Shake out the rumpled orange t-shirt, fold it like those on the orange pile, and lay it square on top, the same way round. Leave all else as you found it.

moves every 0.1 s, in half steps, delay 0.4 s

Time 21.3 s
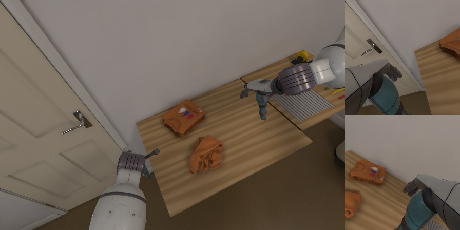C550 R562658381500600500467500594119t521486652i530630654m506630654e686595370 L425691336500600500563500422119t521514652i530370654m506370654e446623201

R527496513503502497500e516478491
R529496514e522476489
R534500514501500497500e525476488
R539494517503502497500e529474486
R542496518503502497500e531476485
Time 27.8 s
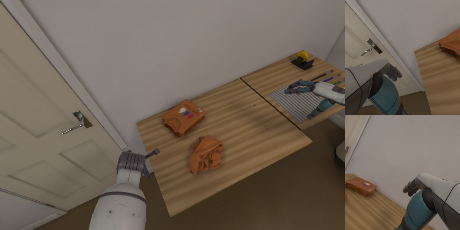C550 R611662380463586535450450570119t521486652i530630654m506630654e759638322 L425690336500600500563500422119t521514652i530370654m506370654e446623201

R482492492506494500500e489504511
R483494494506496500500e492500512
R485494495504498500500e492498512
R488496496504498500500e495498509
R492498497
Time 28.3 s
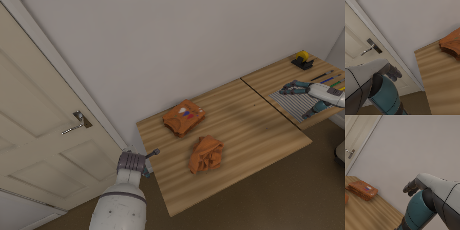C550 R605660379462584539446445564119t521486652i530630654m506630654e755639327 L425691336500600500563500422119t521514652i530370654m506370654e446623201

R495498498502498499500
R497498499
hold
hold
L511504500t500497501i500503501m500503500
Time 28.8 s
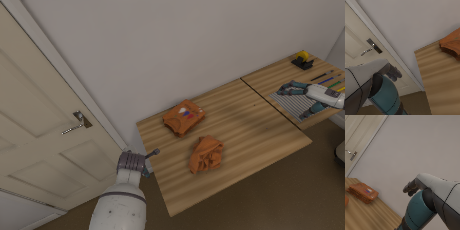C550 R602659378461582542444443560119t521486652i530630654m506630654e753639329 L425691336500600500563500422119t521514652i530370654m506370654e446623201

L522506500t500496501i500505501m500505500
L536510503t500496501m500505500
L545510504t500496501i500505500m500505500
R500500500 L554514506t500496500m500501500
L558514505t500491502i500504501m500502500
L564516503t500499500i500501500
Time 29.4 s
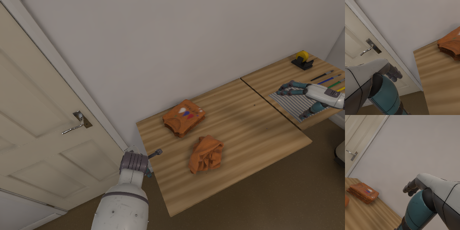C550 R601659378461582542444443560119t521486652i530630654m506630654e753639330 L428691336500600500563500422116t522510653i530375655m506373654e446623201

L568516503t500499500i500502500
L572518503500502500500t500491501i500507501m500504500
L578518506t500501499i500499499m500502500
L581520502t500499500i500501500
L580520500t500506499i500496499
